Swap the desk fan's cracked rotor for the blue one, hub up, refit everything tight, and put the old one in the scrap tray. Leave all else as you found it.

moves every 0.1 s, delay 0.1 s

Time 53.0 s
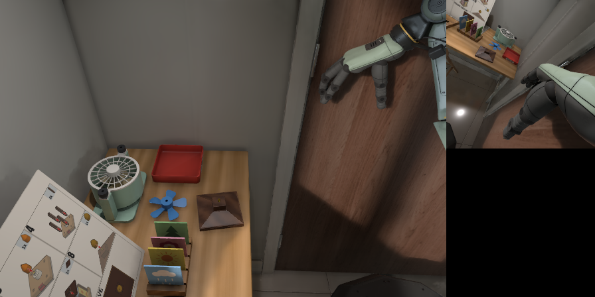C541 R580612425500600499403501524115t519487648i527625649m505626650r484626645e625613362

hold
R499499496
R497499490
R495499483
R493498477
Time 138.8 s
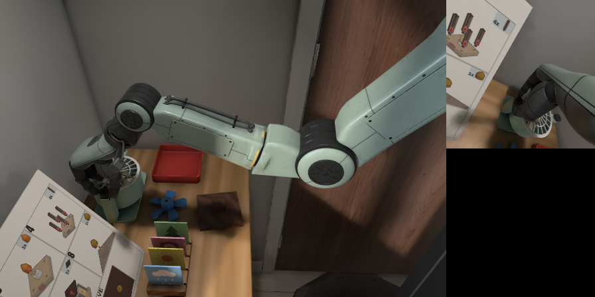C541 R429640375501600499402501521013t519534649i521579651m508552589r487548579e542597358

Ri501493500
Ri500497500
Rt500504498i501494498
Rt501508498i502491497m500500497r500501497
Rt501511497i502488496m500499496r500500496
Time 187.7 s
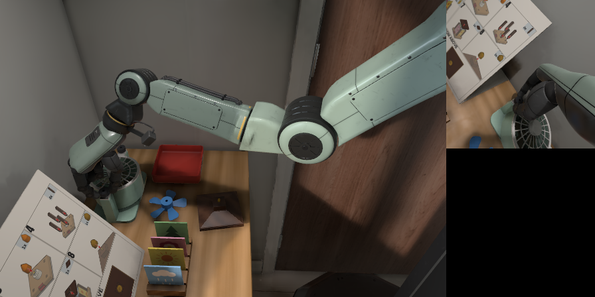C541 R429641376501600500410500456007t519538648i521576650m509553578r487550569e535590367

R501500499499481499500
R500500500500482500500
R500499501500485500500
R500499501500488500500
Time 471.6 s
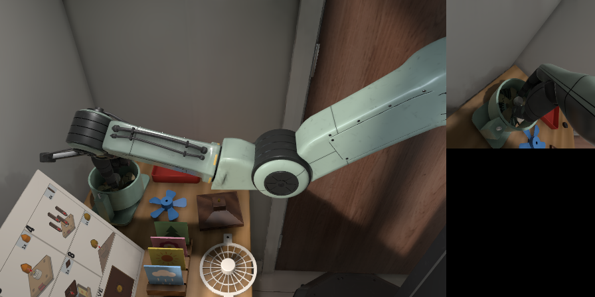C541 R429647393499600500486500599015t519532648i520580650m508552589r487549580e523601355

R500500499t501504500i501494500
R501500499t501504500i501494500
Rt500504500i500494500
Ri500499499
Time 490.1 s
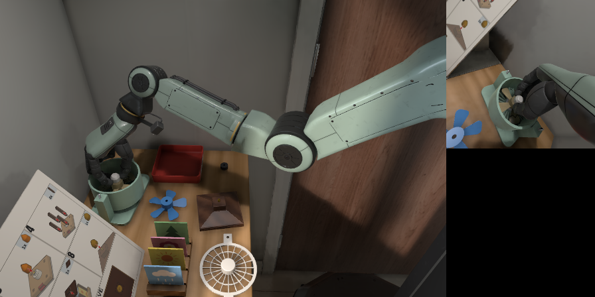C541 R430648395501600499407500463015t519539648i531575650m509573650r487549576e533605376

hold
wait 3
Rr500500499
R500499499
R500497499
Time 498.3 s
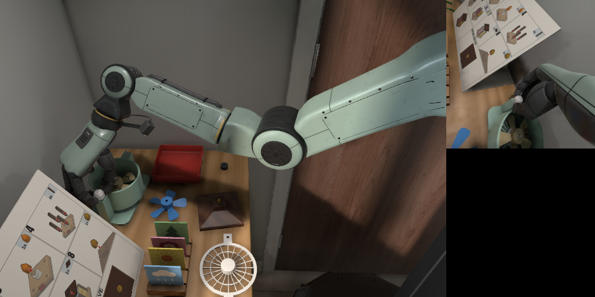C541 R426642376501600500424500435015t520539648i531574650m509572651r487550573e525600372

Rt500499500i500501500m500501500
Rt500498500i500501500m500501500
Rt500496500i500503500m500503500
Rt500494500i500505500m500506500r500500502
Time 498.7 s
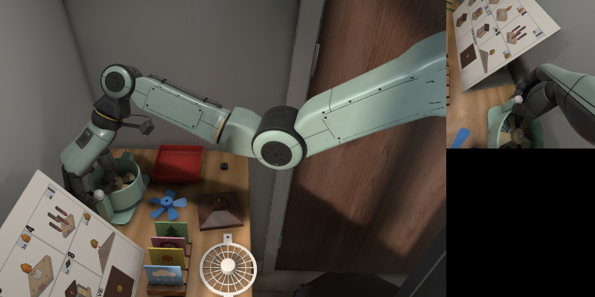C541 R426642376501600500424500435018t520538648i531576650m509573651r487550573e525600372

Rt500493500i500503500m500506499r500499504
R500500500500499500500t500494500r500499505
Rr500499504
Rt500501500r500500503
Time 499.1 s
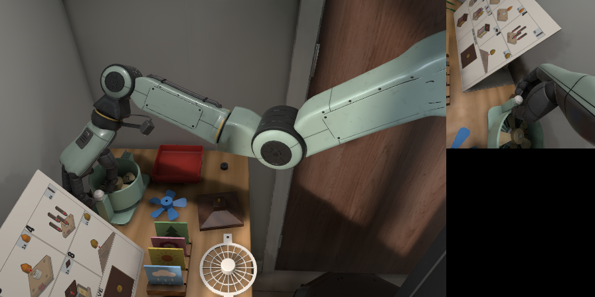C541 R426642376501600500425500434030t520530648i531580650m509580650r487549577e525599372

Rt500503500
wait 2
R500497500
R500493500
R500490499
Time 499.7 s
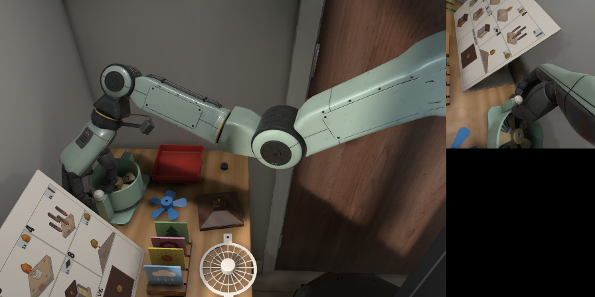C541 R426641376501600500425500434028t520533648i531580650m509580650r487549579e525599372

R500488500
R500487502
R500486505500501500500
R502489510500503500500
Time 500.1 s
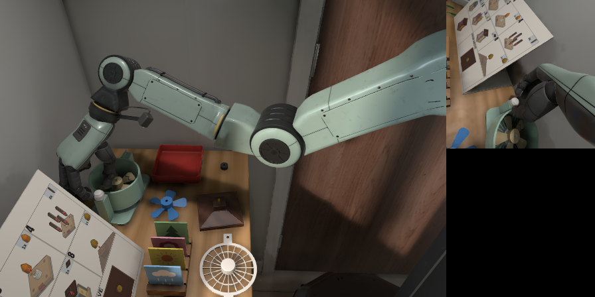C541 R426636376501600500425500434028t520533648i531580650m509580650r487549579e524598372

R503494515500506500500
R504498518500509500500
R504500519500511500500
R504500519500513500500
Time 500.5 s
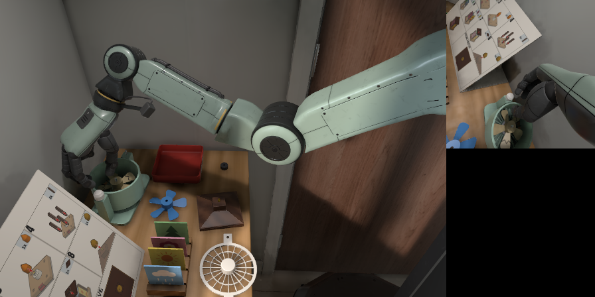C541 R427633382500600500419500441028t520533648i531580650m509580650r487549579e526599374

R504500518500514499500
R503500517500514500500
R502500516500514500500
R503502513500513500500
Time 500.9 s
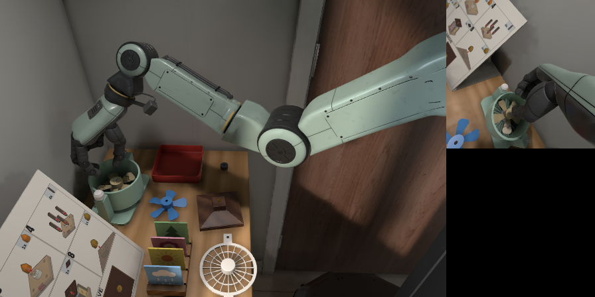C541 R429633390501600499409500459028t520533648i531580650m509580650r487549579e529602376

R502504510500512500500
R501505506501510500500
R501506502501507500500
R500504499500504500500
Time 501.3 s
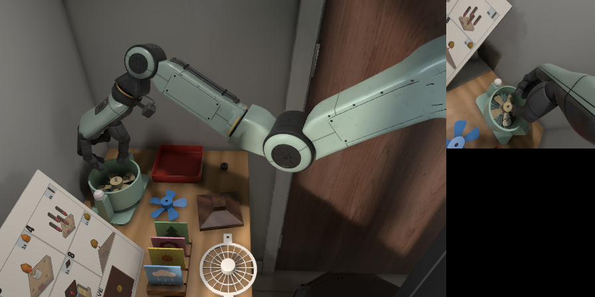C541 R430634395501600499403500477028t520533648i531580650m509580650r487549579e532605375

hold
R500500500
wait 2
Rt500496502i499506502m499495498
Rt499482503i496521503m498481483
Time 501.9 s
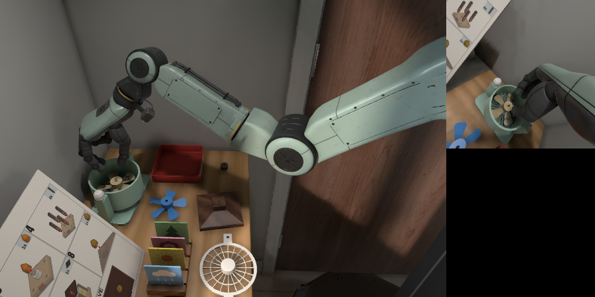C541 R430636394501600499402500480028t520533648i531580650m509580650r487549579e533606374

Rt499467502i495535501m498475464
Rt500462498i493535497m500479453
Rt501472496i493523495m501493461
Ri494510496m501499478
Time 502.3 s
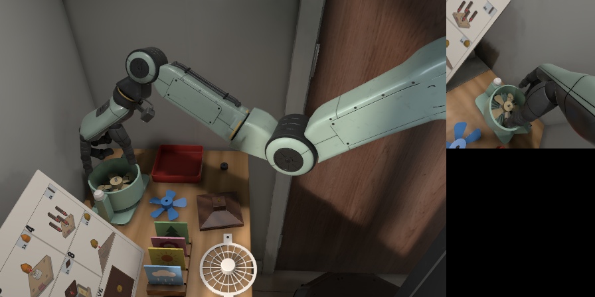C541 R430636394501600499402500480064t519501651i526615652m507553612r487549579e533606374

hold
Rm500500497
hold
hold
hold
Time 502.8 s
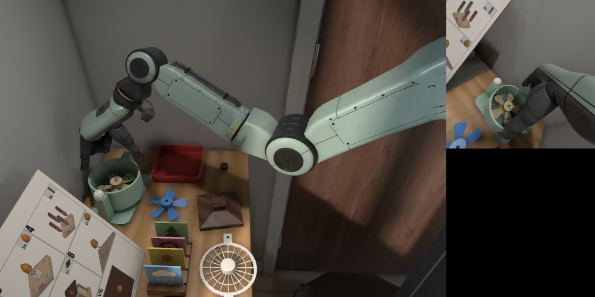C541 R430636394501600499402500480080t520487647i520620650m508553590r487549579e533606374

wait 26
Rt499506501i499501499
R500501500t499509501i499497500
Rt500511501i500495500
R500502499t500511500i500495499
R500502499500501501500t500511500i500498498
R501502500t500511500
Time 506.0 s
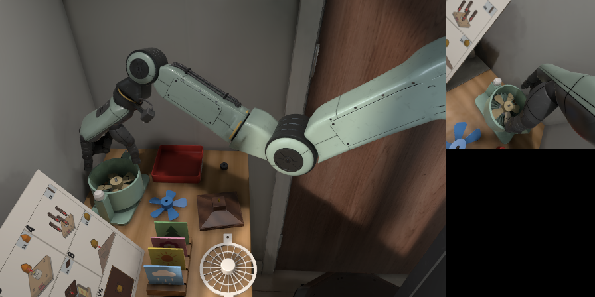C541 R430636394501600499402500480063t520499649i520611652m508553590r487549579e533606374

R501502500t500510500i500497499
R500502500500501500500t500511500i500493500
R500502499t500511500i500490500
R500502499500501501500t500510500i500489500
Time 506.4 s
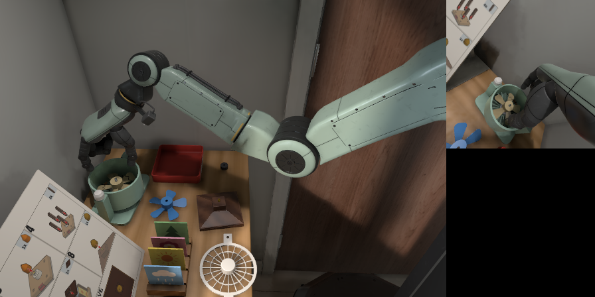C541 R430637394500600499402500482047t519513649i520606650m508553590r487549579e534607374

R500502500t500509500i500489500
R500502500t500508500i500489500
R500502500500501500500t500501500i500490500
R500502500500501501500t500502500i500495500
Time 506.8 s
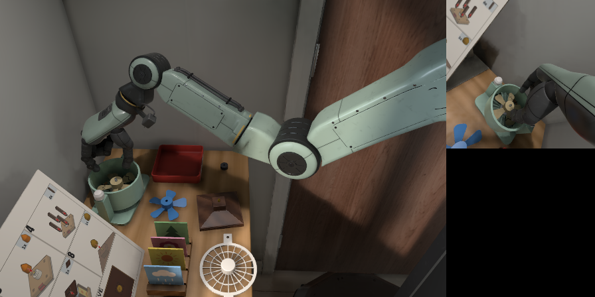C541 R430638394499600499402499482029t519524649i520592650m508553590r487549579e534608373

R500502500500501501500t500499500
Rt500504499i500496499m500500498r500500498
R500502500t500501500i500498500m501500500r500500501
R501502500500501500500t500502500i500497500r500500501
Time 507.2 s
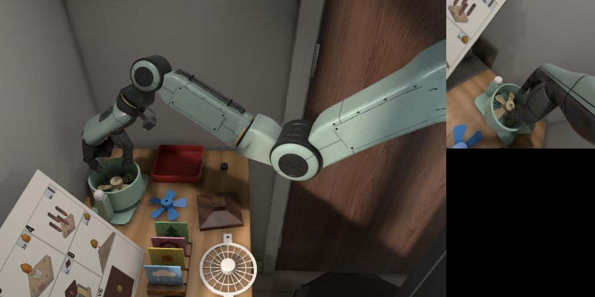C541 R430639394498600499401498484024t519526649i520587650m508552589r487549579e535609373

Rt500503500i500496500m500500498r500500498
R500501500500500501500t500501500i500499500m499500501r500499500
R500502500t500499500i499501500r500500501
R501502500500501500500m500500502
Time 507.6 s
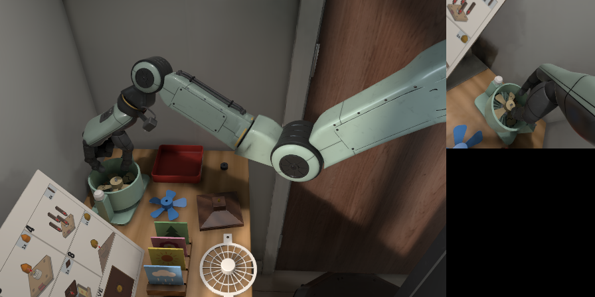C541 R430640394497600499401497485020t520529648i520583650m508552588r487548578e536609373

hold
hold
hold
R499502500
R499505500
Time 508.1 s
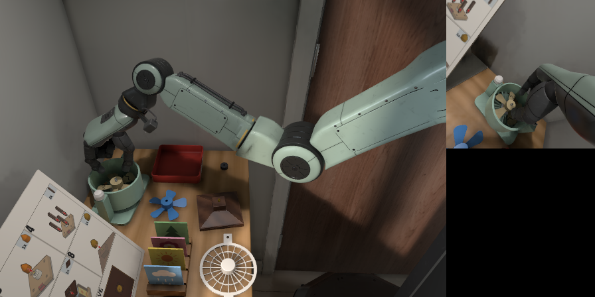C541 R430640394497600499401497485022t519527648i520585650m508552590r487549580e536609373

R499508500
R500510500
R501511500
R501511499
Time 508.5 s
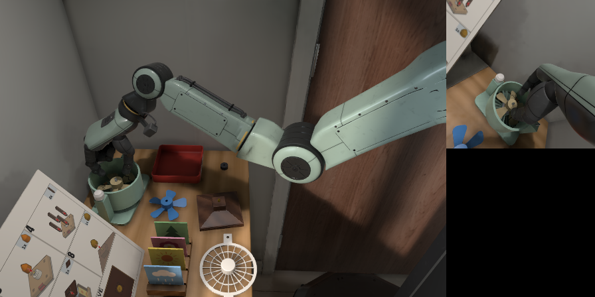C541 R430643394498600499401497485022t519527648i520585650m508552590r487549580e536610372

R500510499
R499508500
R499507500
R500506500
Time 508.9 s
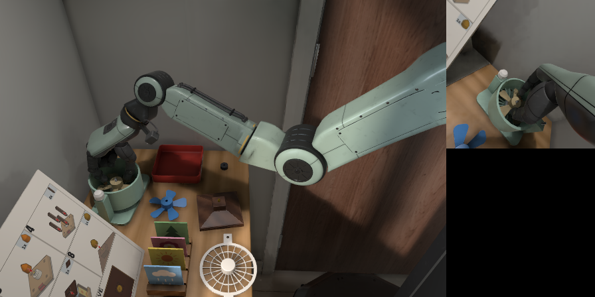C541 R430648394498600499401497485022t519527648i520585650m508552590r487549580e537611372

R501504500
hold
R500500500
hold
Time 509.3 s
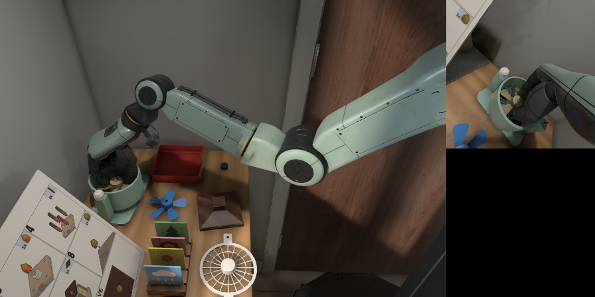C541 R430650394497600499401497485022t519527648i520585650m508552590r487549580e538611372

Rt500502500i500499500
R500501500t500503500i500496500m500500499r500500499
Rt500501500i500499500m500501500r500499500
R500502499r500499500
Rm500500501
R500502500
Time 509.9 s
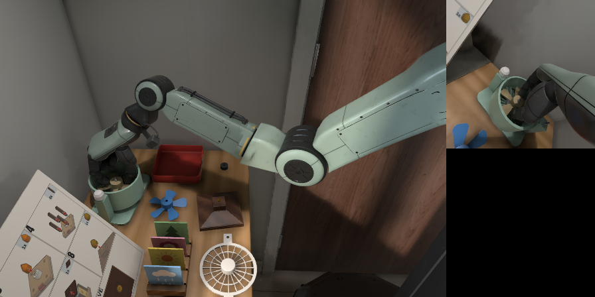C541 R430650394497600499401497485021t519529649i520584650m508553589r487548580e538611372

Rr500501500
hold
R499501500
hold
